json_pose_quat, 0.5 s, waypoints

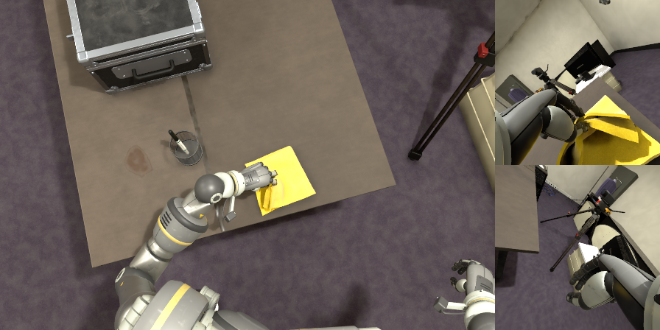R 630 -306 254, 0 0 -100, 100 0 0, 11, tips 12 28 105, 20 51 105, 5 51 105, -8 34 55, -18 33 50. L 633 164 84, 26 -26 -93, -72 59 -37, 0, tips 16 -33 104, 21 -49 106, 3 -43 103, -8 -36 47, -18 -35 43. Camera 451 115 1181, 17 11 -98, 50 -87 -1
{"right": {"position": [0.630, -0.306, 0.254], "rotation": [0.001, -0.706, -0.708, 0.001], "gripper": 0.011, "thumb": [0.012, 0.028, 0.105], "index": [0.020, 0.051, 0.105], "middle": [0.005, 0.051, 0.105], "ring": [-0.008, 0.034, 0.055], "little": [-0.018, 0.033, 0.050]}, "left": {"position": [0.633, 0.164, 0.084], "rotation": [0.066, -0.419, 0.889, -0.175], "gripper": 0.000, "thumb": [0.016, -0.033, 0.104], "index": [0.021, -0.049, 0.106], "middle": [0.003, -0.043, 0.103], "ring": [-0.008, -0.036, 0.047], "little": [-0.018, -0.035, 0.043]}}

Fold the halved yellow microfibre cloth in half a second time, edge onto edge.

{"right": {"thumb": [0.012, 0.027, 0.105], "little": [-0.018, 0.032, 0.050]}, "left": {"position": [0.616, 0.162, 0.061], "rotation": [0.003, -0.411, 0.894, -0.181], "thumb": [0.017, -0.060, 0.090], "index": [0.017, -0.032, 0.099], "middle": [0.004, -0.034, 0.098], "ring": [-0.009, -0.036, 0.047]}}
